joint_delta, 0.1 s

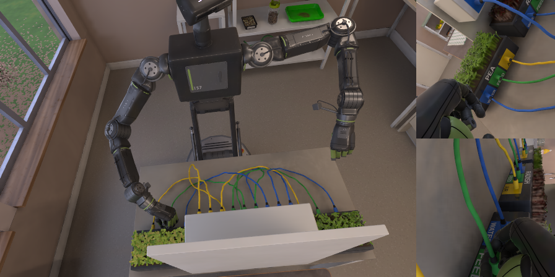R joints 38 43 -49 75 93 -39 -104, 591 -234 24, 65 0 -76, 0 100 0, 0, tips 18 41 106, 20 49 108, 7 45 63, -10 43 56, -22 41 51. L joints 40 101 -53 112 91 -37 -14, 405 465 192, 8 17 -98, -91 42 1, 12, tips 17 -28 107, 17 -67 108, 6 -43 74, -10 -40 66, -21 -39 59. Torso joints 462. Base. Camera 830 13 1035, -56 -4 -83, 7 99 -10

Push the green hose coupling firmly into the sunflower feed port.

R495506500511498502508507t499488501i498517500m500498509r500498508l501498506 L500501499501501502500499t500500500i500500500m500500500r500500500l501500500 B500500500
